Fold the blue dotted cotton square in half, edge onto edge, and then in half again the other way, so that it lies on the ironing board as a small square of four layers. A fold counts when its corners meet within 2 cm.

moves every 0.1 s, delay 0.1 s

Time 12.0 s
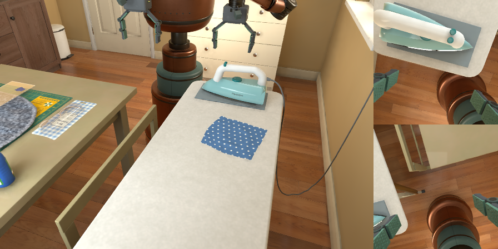C536 R454594527500600500406500534138e381535578 L550608536500600500406500534138e614574590

hold
R503500498500498500500 L500495496499503500500e505492495
R508500494499495499500 L501488490499507500500e512479487
R515500489499491498500 L503480481498512501500e519462478
R521501485498488497500 L505476473497515501500e523448474
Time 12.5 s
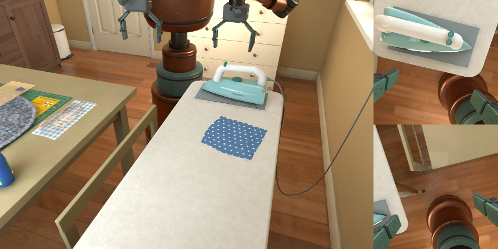C536 R456594525501600500404501529138e382535577 L550605533500600499408500540138e617568586

R525501482498485497500 L506473465497518501500e525436471
R528501479497483497490 L508472459496521501500e522431472
R531502477496482496500 L510473454496522501500e513443475
R532503476496481496479 L511476450496523501500
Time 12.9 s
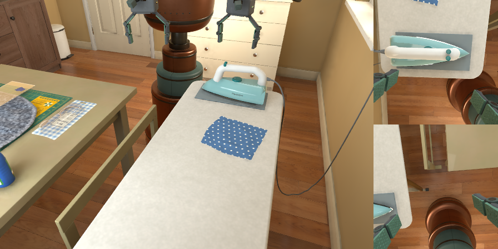C536 R465595518505600498401505511131e390535573 L553596520499600495420502560138e624547576

R533504475496481496500 L512479447496523500500
R533504475495481496480 L513483446496524500485
R533505474495481496500 L514487445496523499500
R532506475495481497479 L515491444496523499471
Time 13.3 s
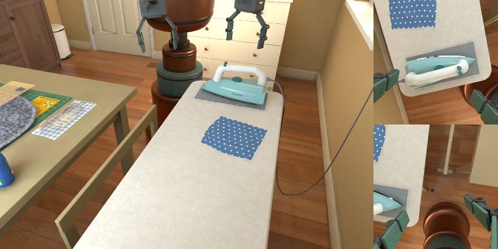C536 R475596510509599495401509491108e397534570 L556590504497600493437504577134e623542571

R532506475495482497500 L515495445497523498500
R533507476494482497482 L514499445497524498469
R532507476494482497500 L514503446498524498500
R531508477493481497478 L514506448498524498472
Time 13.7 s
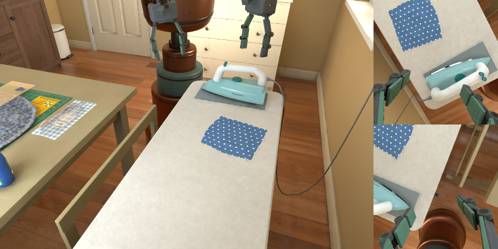C536 R486598502514599493406511469084e408534566 L561589485496600491461507592100e618539562

R531507477493481497500 L513510450499523497500
R530508478493481497482 L512513453499523497474
R529508479493482498500 L511517456499523497500
R528509480493482498479 L510520459500524497474
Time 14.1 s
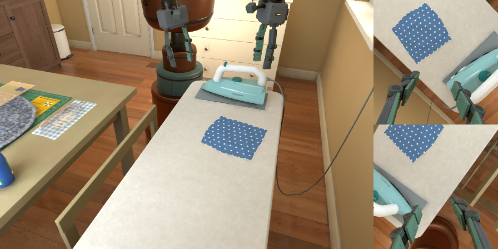C536 R496601494519598490415511448058e419534565 L566592468496600492487507599067e610539553

R527509481493482498500 L509523463500524497500
R526509482492482498482 L508525467501524497476
R524509484492482498500 L506528471501523497500
R523509487492482498500 L504530475502523497500
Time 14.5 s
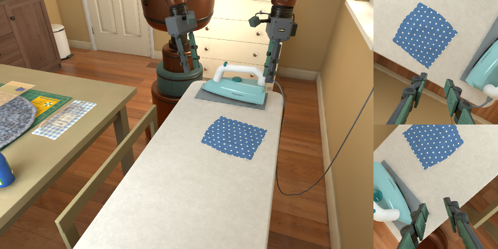C536 R506604487523596487429508430033e431535564 L569600456497600495515505599036e601540545

R521509489493484498500 L503530481502522497500
R518508491493485499500 L502529486502520497500
R514507493494487499500 L501526491501517497500
R511505495495489499500 L500522495501514498500
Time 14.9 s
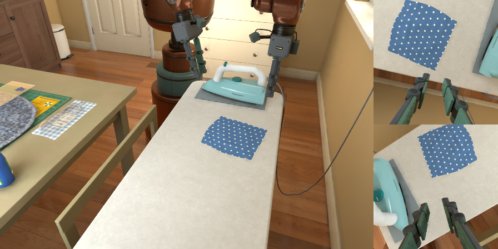C536 R513608483528595485444503418030e439535565 L570609449498600499540501592030e590542538

R507504497496493499500 L499515497500510499500
hold
R501501500 L499503500500502499500
hold
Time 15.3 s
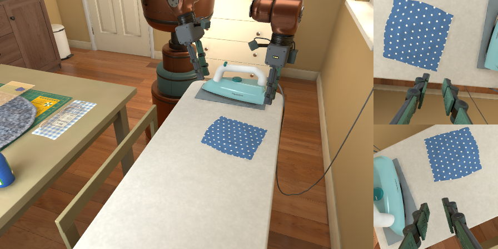C536 R515609482530594483451500413030e442536566 L570615448500600500550500587030e586543536

hold
hold
R500499500 L500499500
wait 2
Re497499497 L499499500e502503500
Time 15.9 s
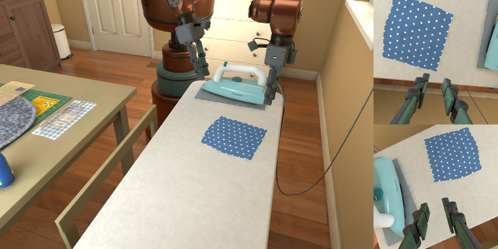C536 R515609482530594483450500413030e442536566 L570615448500600500550500587030e586543536

Le503505500
hold
R499498500e494505496 Le505506500
Re494506496 Le505507500
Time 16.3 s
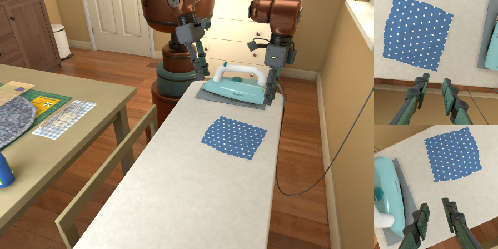C536 R515609482530594483450500413030e441536565 L570615448500600500550500587030e586544536

Re493509495 Le506509499
Re493508495 L500498500e506509499
Re492509494 Le506510499
Re492510494 Le507511499
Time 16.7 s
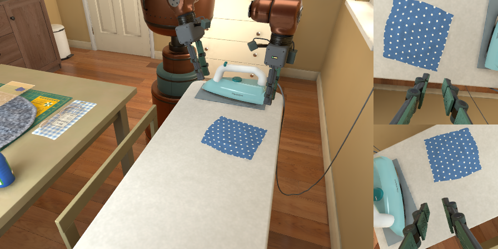C536 R515609482530594483450500413030e439539563 L570615448500600500550500587030e588547536

R500498501e492511493 Le507512498
Re492511493 Le507512498
Re491512492 Le507513498
Re492513492 Le507514498
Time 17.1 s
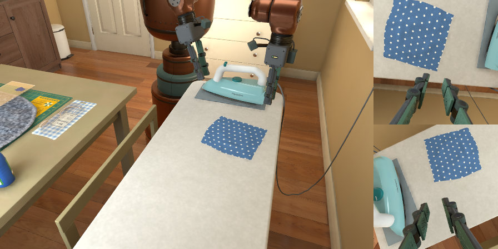C536 R515609482530594483450500413030e436542561 L570614448500600500550500587030e590551535

Re492514492 Le507515497
Re492514491 Le507515497
Re492514491 Le507515497
Re493514491 Le506516496
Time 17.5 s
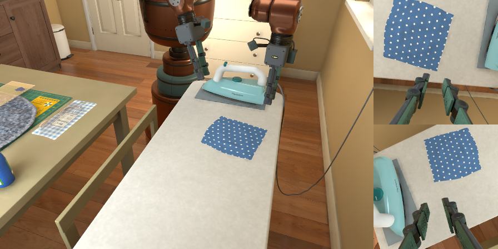C536 R515609482530594483450500413030e433547558 L570614448500600500549500587030e593556534

Re493514491 Le506515496
Re493514491 Le506515496
Re494515491 Le506515496
Re494515491 Le505516496
